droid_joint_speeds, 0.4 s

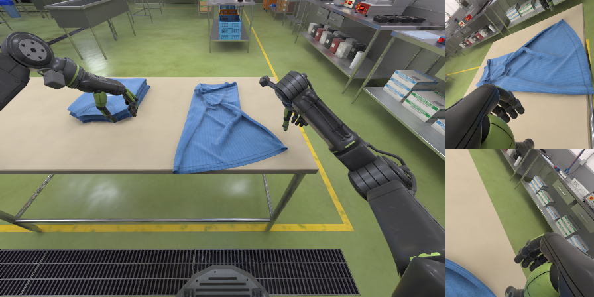R joints 64 27 -48 85 18 -111 77, 602 -255 898, 4 -4 -100, 63 -77 5, 39, tips 15 20 125, 21 74 126, 4 74 125, -13 74 122, -28 76 109. L joints 85 59 -65 82 102 -77 -28, 539 312 984, 0 0 -100, -63 77 0, 41, tips 15 -19 124, 21 -75 125, 4 -75 125, -12 -75 122, -28 -78 109. Torso joints 333. Base. Head 0 47. Camera 103 1 1301, 68 0 -73, 0 -100 0

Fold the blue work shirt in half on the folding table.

[0.20, -0.06, -0.45, -0.20, 0.37, -0.19, 0.79, 0.57, 0.000, 0.000, 0.000, 0.000, 0.004, 0.000, 0.000, 0.004, 0.000, 0.000, 0.003, 0.000, 0.000, 0.002, 0.000, 0.00, 0.00, 0.00, 0.00, 0.00, 0.00, 0.00, 0.57, 0.000, 0.000, 0.000, 0.000, 0.000, 0.000, 0.000, 0.000, 0.000, 0.000, 0.000, 0.000, 0.000, 0.000, 0.000, -0.001, 0.000, 0.000, 0.000, 0.00, 0.00]
